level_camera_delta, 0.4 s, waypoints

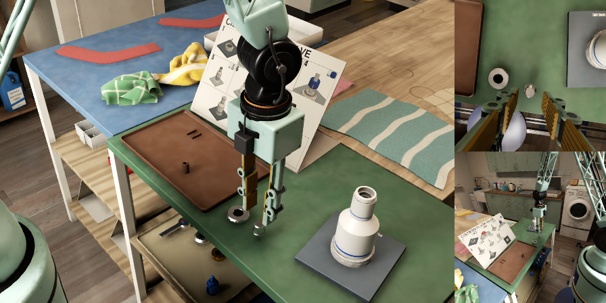R 69 686 701, 0 100 0, 66 0 -75, 46. Camera 793, 0 61 79, 100 0 0

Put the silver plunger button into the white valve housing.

R501543501500500500500
